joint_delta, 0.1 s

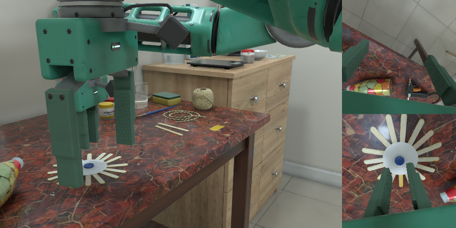R joints -3 18 34 41 142 115 143, 581 -200 49, 0 0 -100, -5 100 0, 27. L joints -26 -26 77 58 55 -141 81, 401 40 155, 0 0 -100, 0 100 0, 104. Torso joints 292. Camera 223 327 289, 31 -91 -27, -95 -32 -1

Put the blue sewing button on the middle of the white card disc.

R503449564538457578453531 L500499500501500500500500
